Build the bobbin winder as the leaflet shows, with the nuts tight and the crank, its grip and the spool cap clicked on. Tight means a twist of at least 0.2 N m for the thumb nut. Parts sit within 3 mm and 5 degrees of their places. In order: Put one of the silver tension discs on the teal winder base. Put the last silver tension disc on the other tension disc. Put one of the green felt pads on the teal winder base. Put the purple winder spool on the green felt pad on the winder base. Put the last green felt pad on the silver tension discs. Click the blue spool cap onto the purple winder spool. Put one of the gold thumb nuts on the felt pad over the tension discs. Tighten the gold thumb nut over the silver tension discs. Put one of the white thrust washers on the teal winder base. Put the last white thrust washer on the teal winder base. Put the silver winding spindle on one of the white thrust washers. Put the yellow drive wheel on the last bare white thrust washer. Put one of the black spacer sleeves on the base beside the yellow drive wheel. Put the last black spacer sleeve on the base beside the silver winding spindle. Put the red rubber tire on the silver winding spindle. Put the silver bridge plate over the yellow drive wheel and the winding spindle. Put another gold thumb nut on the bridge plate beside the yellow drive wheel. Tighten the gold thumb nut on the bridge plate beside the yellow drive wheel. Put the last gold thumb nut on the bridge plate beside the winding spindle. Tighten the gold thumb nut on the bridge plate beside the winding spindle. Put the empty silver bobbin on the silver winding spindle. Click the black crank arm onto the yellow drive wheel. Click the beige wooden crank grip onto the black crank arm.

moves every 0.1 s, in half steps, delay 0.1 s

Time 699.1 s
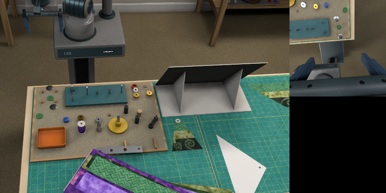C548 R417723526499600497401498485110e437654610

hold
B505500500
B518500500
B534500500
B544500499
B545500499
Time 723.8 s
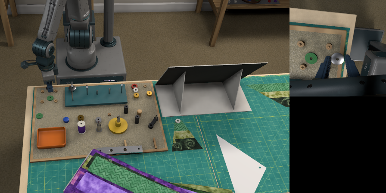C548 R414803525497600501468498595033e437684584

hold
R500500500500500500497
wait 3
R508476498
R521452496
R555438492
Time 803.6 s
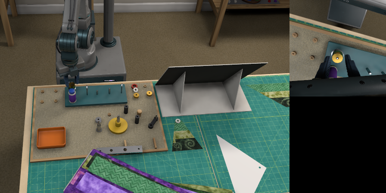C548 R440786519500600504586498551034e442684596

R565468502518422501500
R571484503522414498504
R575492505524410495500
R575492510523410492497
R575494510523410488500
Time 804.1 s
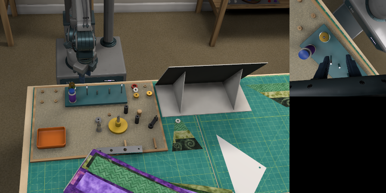C548 R458780520492598519529484594038e443684588

R576496508525412484500
R575498505526412482500
R575496505527412481500
R575494505527414476500
R578494505529416473500
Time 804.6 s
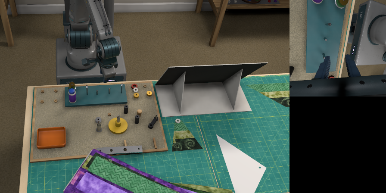C548 R477779523486594531457466584035e445685576

R579494506530418471500
R579494506531418469500
R576496508531420465500
R573500509532422463504
R571518508531426460500
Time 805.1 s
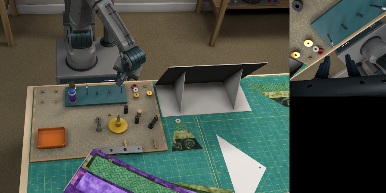C548 R499777526482587545404474511035e453692554

R567538503531432462500
R545558502522454473497
R522566501511478485500
R508560502
R503546502
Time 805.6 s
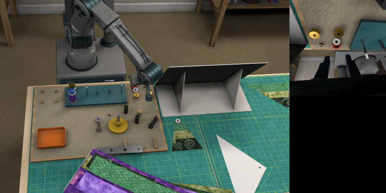C548 R511789527481582554406500467036e460701539

R502526501
hold
hold
hold
R497514505497500501500
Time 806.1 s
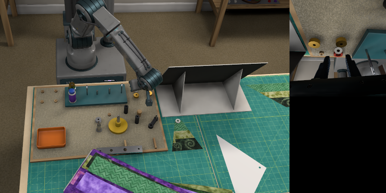C548 R511793527481582554406500467036e460702538

R495526513494500499500
R496532516
R496530511497500498497
R496522507498500499496
R497510505498500499497
